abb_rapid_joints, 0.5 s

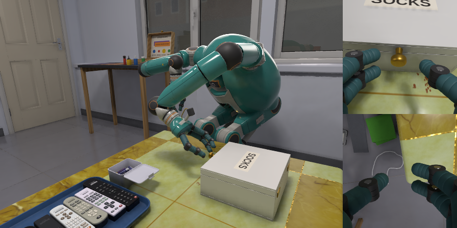R joints 116 38 -67 118 82 -100 84, 416 17 127, -1 0 -100, 94 33 -1, 27, tips 0 -22 145, 12 22 146, -12 21 146. L joints 128 62 -115 79 -97 107 70, 548 430 94, -37 75 -55, 89 45 1, 46, tips 0 32 145, 12 -31 146, -12 -31 147. Torso joints 136. Base. Camera 965 977 413, -45 -85 -27, -88 48 -3
T_ROB_R: MoveAbsJ [116.0,38.0,-66.7,117.7,82.1,-99.6,84.4], vmax, fine, tool0;
T_ROB_R: g_MoveTo 26.6;
T_ROB_R: Set_thumb [0.0,-22.3,145.4];
T_ROB_R: Set_index [11.5,21.6,146.3];
T_ROB_R: Set_middle [-11.5,21.3,146.3];
T_ROB_L: MoveAbsJ [128.0,61.9,-114.8,78.8,-96.7,107.4,70.1], vmax, fine, tool0;
T_ROB_L: g_MoveTo 45.5;
T_ROB_L: Set_thumb [0.0,31.9,145.1];
T_ROB_L: Set_index [11.5,-30.7,146.5];
T_ROB_L: Set_middle [-11.5,-30.7,146.7];
Set_torso [136.3];
Set_base [0.0,0.0,0.0];

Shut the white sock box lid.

T_ROB_R: MoveAbsJ [116.1,38.0,-66.6,117.7,82.2,-99.7,84.4], vmax, fine, tool0;
T_ROB_R: g_MoveTo 26.7;
T_ROB_R: Set_thumb [0.0,-22.5,145.2];
T_ROB_R: Set_index [11.5,21.5,146.2];
T_ROB_R: Set_middle [-11.5,22.0,146.3];
T_ROB_L: MoveAbsJ [140.8,57.0,-122.0,77.1,-87.2,110.9,68.0], vmax, fine, tool0;
T_ROB_L: g_MoveTo 45.8;
T_ROB_L: Set_thumb [0.0,31.5,145.0];
T_ROB_L: Set_index [11.5,-30.8,146.4];
T_ROB_L: Set_middle [-11.5,-31.4,146.4];
Set_base [-0.1,0.1,0.0];
